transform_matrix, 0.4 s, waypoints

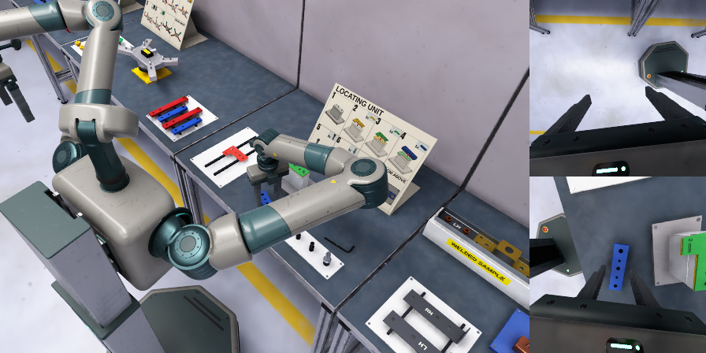R 462 -141 43, 0 0 -100, 89 -47 0, 56. L 78 571 316, 0 0 -100, 0 -100 0, 128. Base. Camera -199 -664 1069, 53 43 -73, 63 -78 0
right matrix: 0.465 0.885 -0.002 0.462 0.885 -0.465 0.001 -0.141 0.000 -0.003 -1.000 0.043; gripper: 0.056
left matrix: 1.000 0.000 -0.002 0.078 0.000 -1.000 -0.001 0.571 -0.002 0.001 -1.000 0.316; gripper: 0.128
base: 0.000 0.000 0.000

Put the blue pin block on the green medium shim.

right matrix: 0.465 0.885 -0.001 0.461 0.885 -0.465 0.003 -0.139 0.002 -0.002 -1.000 0.011
